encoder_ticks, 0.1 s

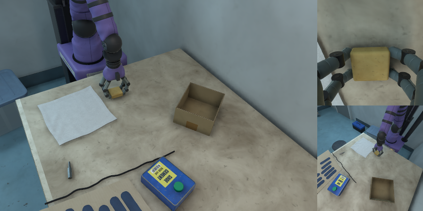R joints 24 14 24 138 -11 30 -74, 376 -9 20, 0 1 -100, 11 99 1, 50, tips 18 -32 146, 18 33 146, -18 33 146, -18 -32 146. Torso joints 380. Camera 1158 -376 801, -55 44 -71, 56 83 8
2322,2212,2325,3613,1920,2385,1204,50,18,-32,146,18,33,146,-18,33,146,-18,-32,146,380

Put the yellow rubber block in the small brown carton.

2339,2173,2345,3590,1958,2442,1172,34,18,-18,143,18,13,141,-18,12,141,-18,-12,141,380
